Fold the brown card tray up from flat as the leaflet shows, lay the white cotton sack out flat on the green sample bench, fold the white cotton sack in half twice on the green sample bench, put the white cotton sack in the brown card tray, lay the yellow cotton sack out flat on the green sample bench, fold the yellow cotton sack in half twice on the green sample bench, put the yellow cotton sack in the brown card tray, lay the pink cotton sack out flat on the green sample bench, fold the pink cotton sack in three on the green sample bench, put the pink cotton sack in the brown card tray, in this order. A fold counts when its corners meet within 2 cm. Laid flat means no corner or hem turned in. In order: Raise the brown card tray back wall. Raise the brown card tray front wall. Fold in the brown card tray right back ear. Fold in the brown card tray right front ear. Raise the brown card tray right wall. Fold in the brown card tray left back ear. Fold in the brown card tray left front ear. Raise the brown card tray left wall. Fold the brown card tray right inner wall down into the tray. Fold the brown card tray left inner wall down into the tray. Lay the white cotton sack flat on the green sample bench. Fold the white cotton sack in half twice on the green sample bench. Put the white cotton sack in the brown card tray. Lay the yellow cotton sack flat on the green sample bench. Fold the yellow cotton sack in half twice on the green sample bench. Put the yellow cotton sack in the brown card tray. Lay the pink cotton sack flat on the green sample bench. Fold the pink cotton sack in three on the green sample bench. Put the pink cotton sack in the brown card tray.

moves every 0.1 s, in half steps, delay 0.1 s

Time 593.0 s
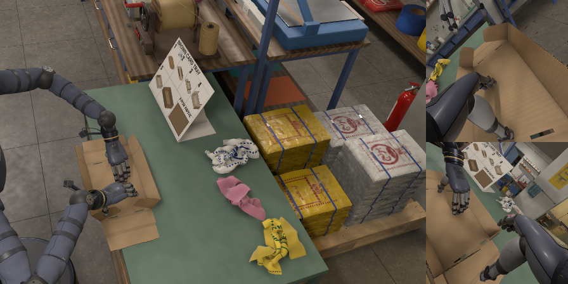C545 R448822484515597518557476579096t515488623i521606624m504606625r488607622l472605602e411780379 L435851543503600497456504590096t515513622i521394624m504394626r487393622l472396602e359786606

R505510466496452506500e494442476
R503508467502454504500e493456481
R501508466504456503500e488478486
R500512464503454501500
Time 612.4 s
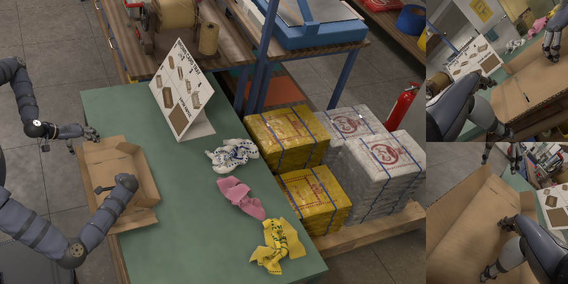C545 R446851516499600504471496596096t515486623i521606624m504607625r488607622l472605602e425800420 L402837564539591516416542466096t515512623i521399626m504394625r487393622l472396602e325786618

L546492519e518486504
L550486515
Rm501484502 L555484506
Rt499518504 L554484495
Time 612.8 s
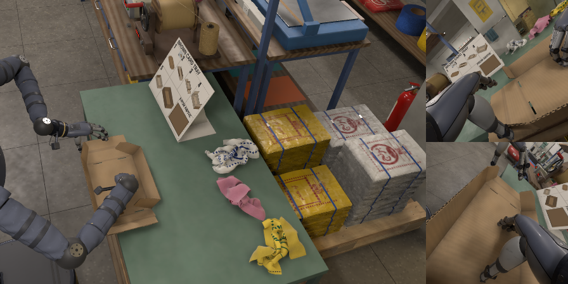C545 R446851516500600504471496596096t515487623i521606624m504607625r488607622l472605602e425800420 L412836567539591516416542466096t515513622i521399626m504394625r487393622l472396602e329784618

L552488483
Rt499519504 L547490474
L537494463
L532498457t501498500e553518475
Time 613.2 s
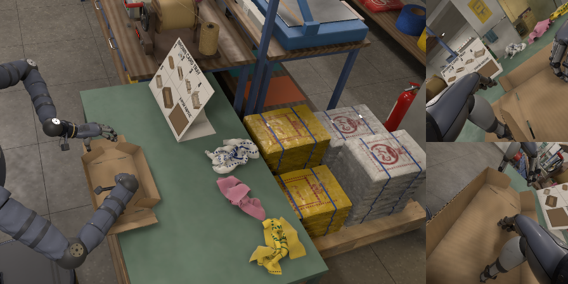C545 R446851516500600504471496596096t515487623i521606624m504607625r488607622l472605602e425800420 L421833563539591516416542466096t514513622i521398626m504394625r487393622l472396602e338786615

Rm500484503 L522504455
Rt499520505 L512506458
Rt499519505 L504510464t502498501
L498510470t503498501
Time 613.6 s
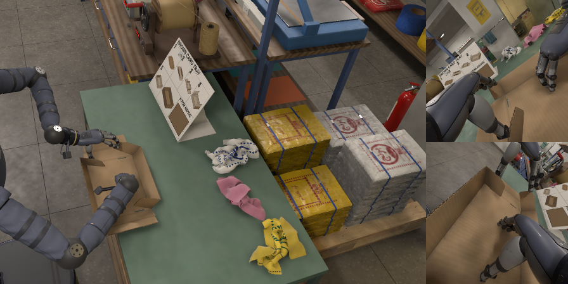C545 R446851515500600504471496596096t515488623i521606624m504607625r488607622l472605602e425800420 L424834553539591516416542467096t514511622i521398626m504394625r487393622l472396602e347791610

L493512472t503497501
Rm500483502 L490512476
L489512479
Rt500517504 L488512481e506510490
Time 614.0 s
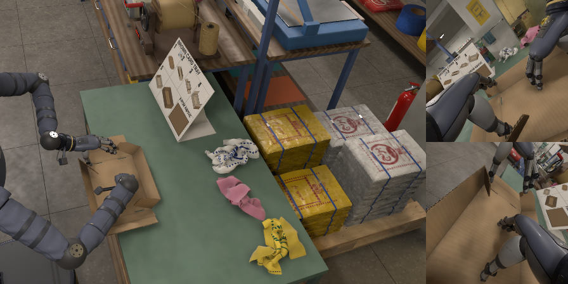C545 R446851515500600504471496596096t515488623i521606624m504607625r488607622l472605602e425800420 L422835547539591516416542466096t516507624i521398625m504394625r487393622l472396602e350795606

hold
L504502503
L512492519
L521482532
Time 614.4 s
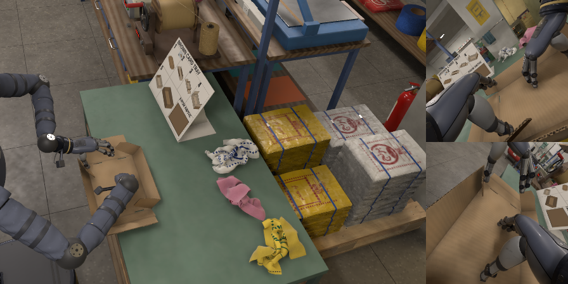C545 R446851516500600504471496595096t515488623i521606624m504607625r488607622l472605602e425800420 L420836545539591516416542466095t517506624i521398625m504394625r487393622l472396602e351796605

L523470536t499501500
Rm501483502 L518460531t499503500
L512448523t498505499e499466521
L507442519e503464519
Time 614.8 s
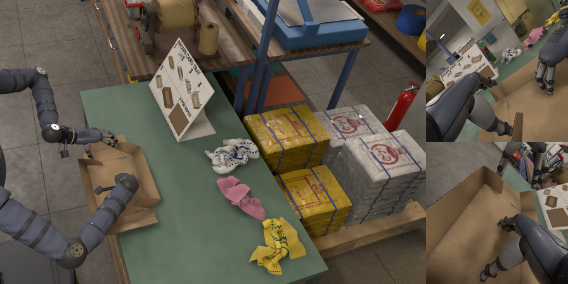C545 R446851516500600504470496595096t515488623i521606624m504607625r488607622l472605602e425800420 L423830552539591516416542466096t516508624i521398625m504394625r487393622l472396602e349791609

L505448513e500472513
Rm500483502 L503462510e500480509
L504480507
hold
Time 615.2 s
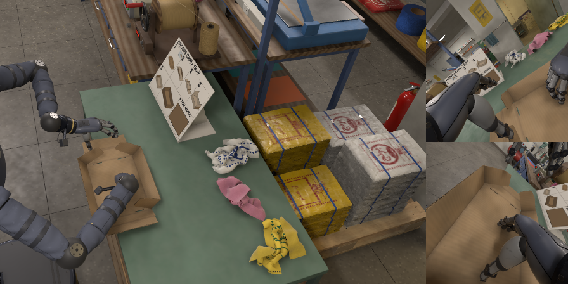C545 R446851516500600504471496596096t515488623i521606624m504607625r488607622l472605602e425800420 L423818555539591516416542466096t515512623i521398625m504394625r487393622l472396602e349784612

hold
hold
hold
hold
hold
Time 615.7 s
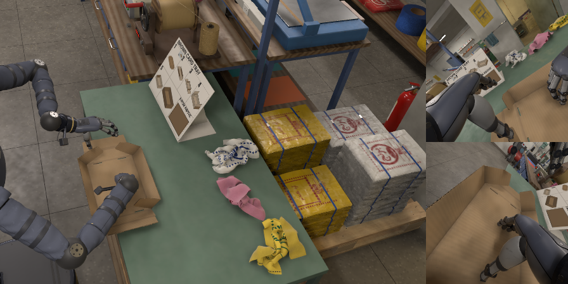C545 R446851516500600504471496595096t515488623i521606624m504607625r488607622l472605602e425800420 L423817555539591516416542466096t515512623i521398625m504394625r487393622l472396602e349784613

hold
hold
hold
Rm501482503
hold
hold
hold
Rm500482502
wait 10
Rm500482501
hold
hold
hold
Rm501484502 L502506508500512504500
Rt501518503 L497510517500524509500
L489514526498540514500
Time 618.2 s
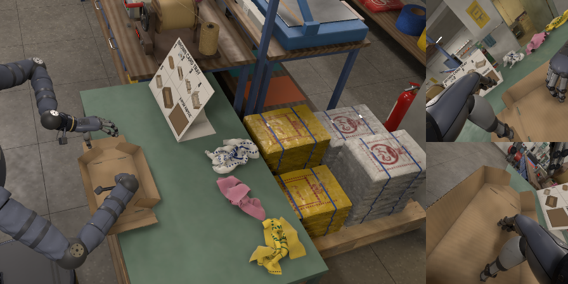C545 R446851516500600504471496595096t515488623i521606624m504605625r488607622l472605602e425800420 L423818556538591514413541472096t515512623i521397625m504394625r487393622l472396602e347783614

Rm500485502 L483516533497552517500
Rt500518504 L482516536497556520500
Rm500486503 L481518534497556520500
L483516533497556517500e444434517
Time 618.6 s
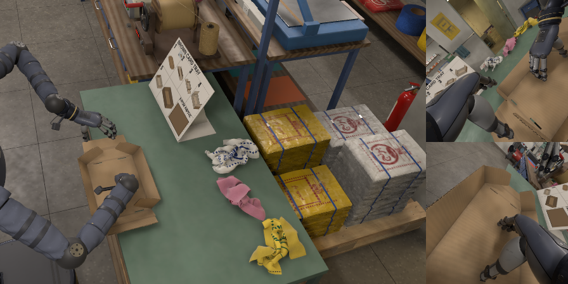C545 R446851516500600504470496595096t515488623i521606624m504605625r488607622l472605602e425800420 L418821562528596501404528506096t515512623i521397625m504394625r487393622l472396602e330771622

L482514531497554513500e461438511
L485510528496546506500e476448506
Rm500487503e498502501 L487508522496536502500
Rt500517504 L487508518498532501500
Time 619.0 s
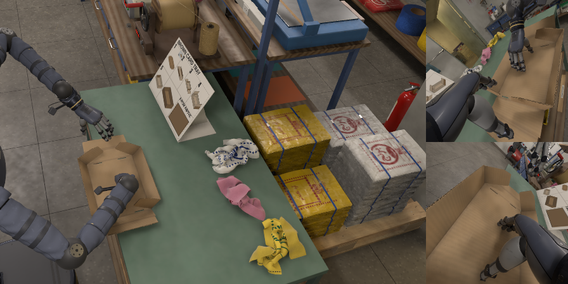C545 R446851515500600504471496595096t515488623i521606624m504605626r488607622l472605602e425800420 L413824568519598491411521541096t515512623i521397625m504394625r487393622l472396602e320758625

L486508516500530500500
Rm500488502 L487510518500530500500e482502500
L487510518498530501500e479518499
Rt500515503 L486510516497532499500e486520498
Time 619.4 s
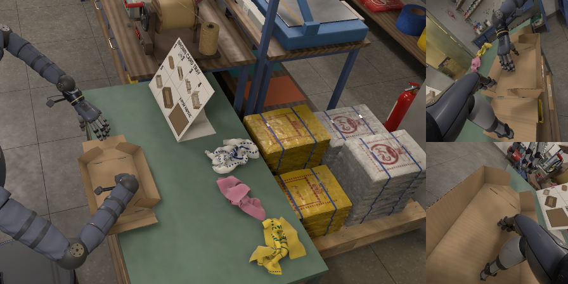C545 R446851515500600504471496595096t515489623i521606624m504605626r488607622l472605602e425799419 L409825571517598486423522559096t515512623i521397625m504394625r487393622l472396602e317754625

L482510518499536498500e487522497
Rm500489501 L476512523497546499500e492528497
Rt500515503 L473516527491550496500e495524498
Rm500490501 L477520530480538488500e496522497
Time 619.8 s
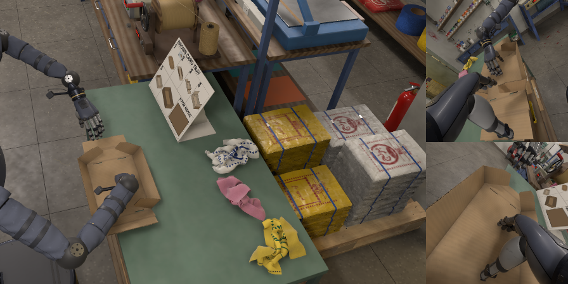C545 R446851516500600504471496596096t515489623i521606624m504605626r488607622l472605602e425799420 L404827574514597481440523577096t515512623i521397625m504394625r487393622l472396602e314759625

L482526531468522481500
L487528531460510478500
Rt500515503m500491502 L492530529457502477500e490554489
L498532523461500482500e494572483
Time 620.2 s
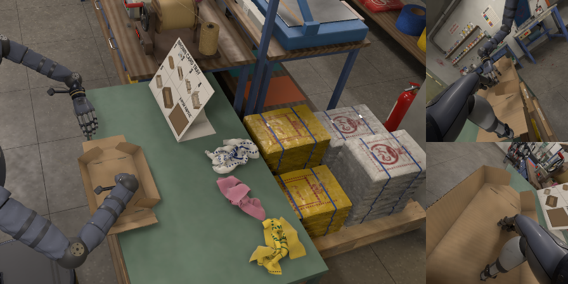C545 R446851516500600503471497596096t515489623i521606624m504605625r488607622l472605602e425799420 L399831581523586454462551577096t515512623i521397625m504394625r487393622l472396602e313765624

Rt500514504 L497536517470500486500e493582477
L498540510477500489500e495578473
Rm499492503 L503554501486500494500e504570473
L509562491e509562473
